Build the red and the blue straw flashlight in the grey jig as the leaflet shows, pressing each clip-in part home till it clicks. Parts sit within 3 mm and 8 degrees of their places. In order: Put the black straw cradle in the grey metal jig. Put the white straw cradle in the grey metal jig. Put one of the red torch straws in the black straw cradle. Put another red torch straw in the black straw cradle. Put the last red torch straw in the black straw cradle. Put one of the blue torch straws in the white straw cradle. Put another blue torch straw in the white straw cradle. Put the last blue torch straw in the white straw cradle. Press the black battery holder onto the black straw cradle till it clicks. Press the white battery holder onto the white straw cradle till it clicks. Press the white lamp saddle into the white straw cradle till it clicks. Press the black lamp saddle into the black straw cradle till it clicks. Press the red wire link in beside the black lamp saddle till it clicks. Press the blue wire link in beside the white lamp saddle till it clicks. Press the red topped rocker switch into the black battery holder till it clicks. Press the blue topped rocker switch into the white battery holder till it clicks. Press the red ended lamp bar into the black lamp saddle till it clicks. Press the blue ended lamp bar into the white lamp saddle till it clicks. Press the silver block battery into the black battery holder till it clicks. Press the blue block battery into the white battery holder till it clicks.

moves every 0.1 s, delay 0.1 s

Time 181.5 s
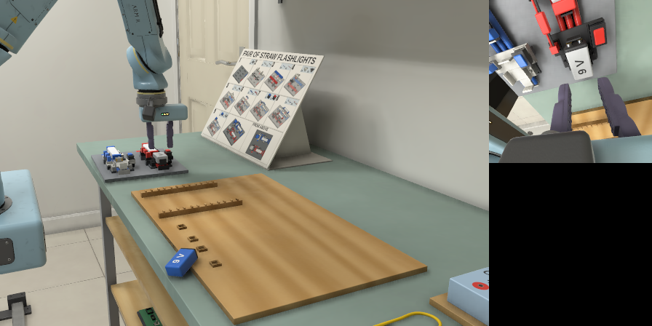C516 R449567524501600499595500530031e438452477

R514498455498531501500
R513499455498535501500
R512500455498539502500
R512500454499541502500e502493476
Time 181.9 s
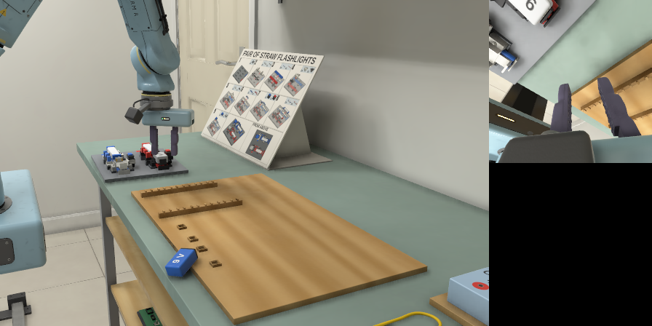C516 R455566502497600497597502474031e436446466

R511499452499544502500
R510498453499546503509
R509499454499548504500
R511500455500549503500
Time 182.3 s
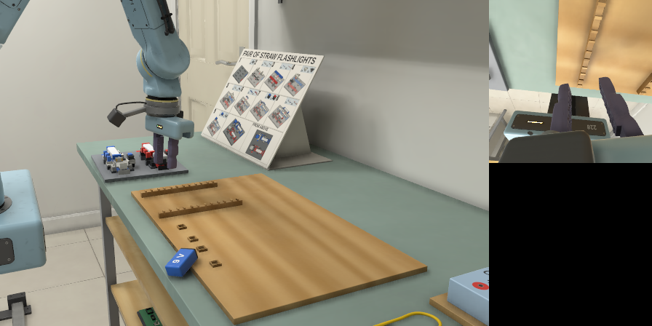C516 R460566482491600500558505419040e437443455

R511501455500550503500
R512501456501550503500
R513500457502550502500
R513499456502550502500
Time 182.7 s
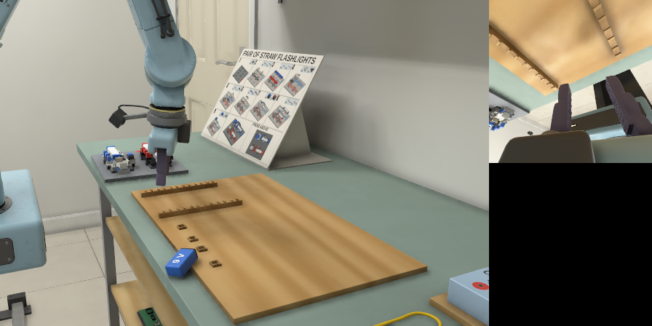C516 R464566465490599508495507400040e437442447

R512500456502550502500
R512501455503550502500
R513501454503548501500
R514500453502547500500
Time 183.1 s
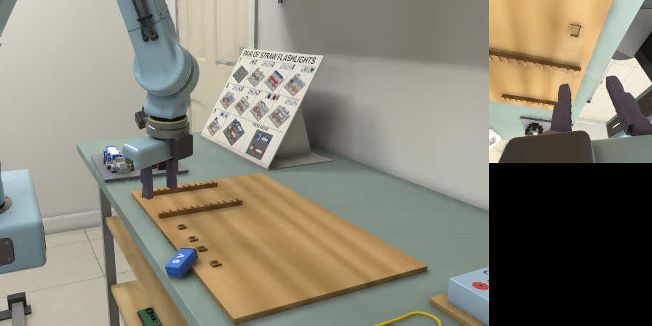C516 R471566443498598518422510439040e437442432

R513500456502544499500
R513500456502542499500
R513501455502539499500
R513502455502535499500
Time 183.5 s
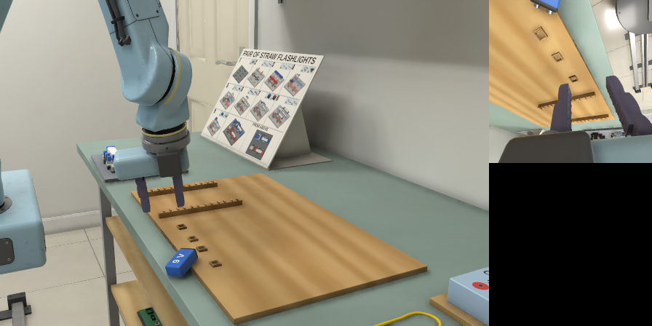C516 R476566424511598518401512498040e437442423

R512503458501530498500
R511505463501524498500e504506479
R509507471501518499500e505508481
R506509478500513500500e506508485
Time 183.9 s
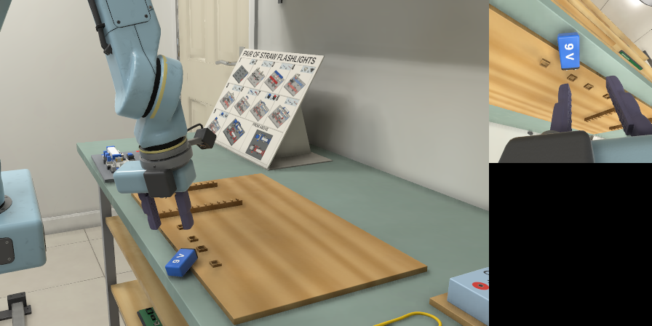C516 R481568408519597514407513535040e439445414

R503510487500508500500e506507488
R501509494500504499500
hold
R500501500
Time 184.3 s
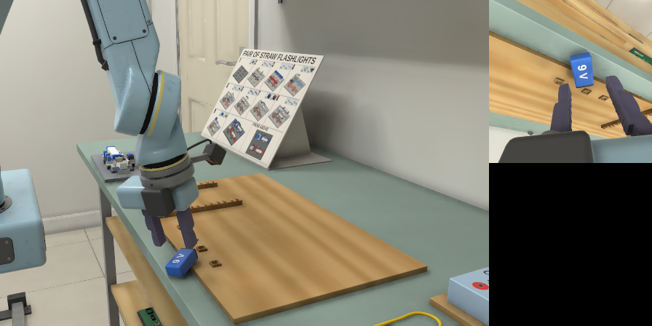C516 R482572404520597512410513542040e441448410

hold
hold
R501504501500501499494
R501508501500502498500
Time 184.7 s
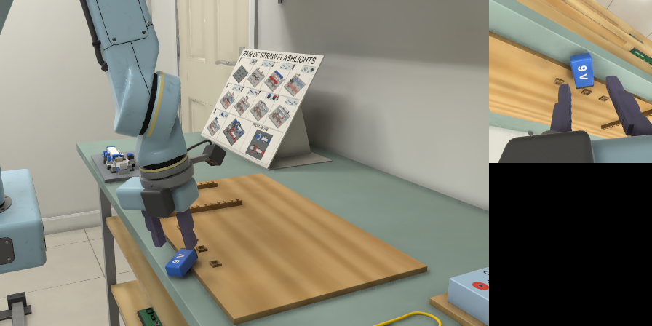C516 R482573404521597512411514542039e441448409

R500509500
R500508499500501499500
R500508501
R500508501
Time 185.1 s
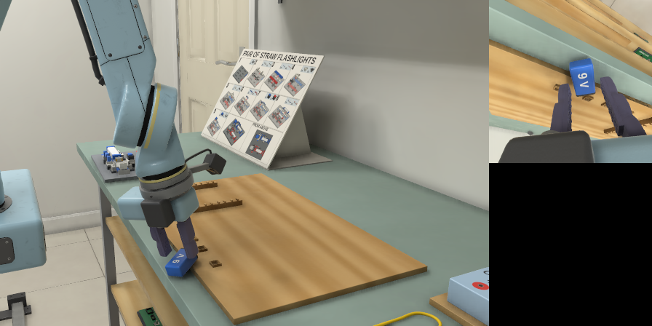C516 R482576404523597512412516544034e441451402

R500505502
hold
R499500500
R499500500500500500466
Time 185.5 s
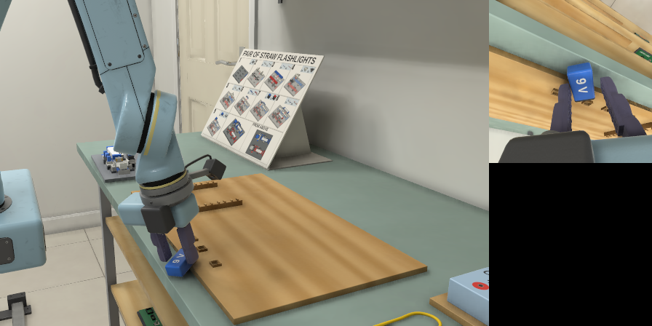C516 R482578405523597512412516544034e442452401

R500500500
hold
hold
hold
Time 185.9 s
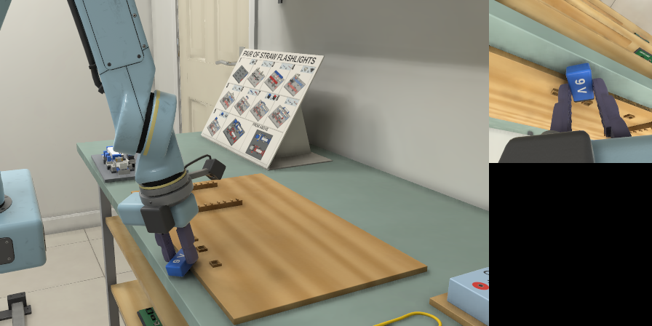C516 R482578405523597512412516544025e442452401

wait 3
R500497500
R500494500
R499490500
R499486501
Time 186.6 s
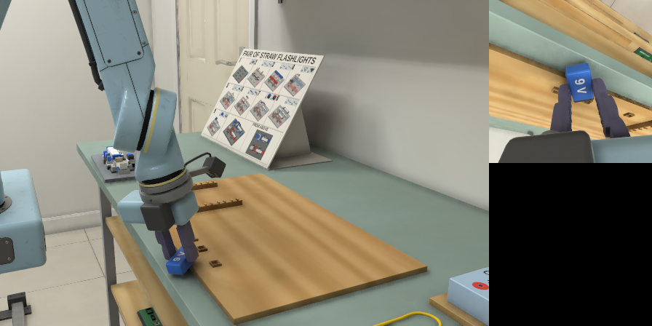C516 R482576405523597512412516544025e440450404

R497481507500498500500
R494477515500497501500
R488478530499495502500
R483483545499492502500
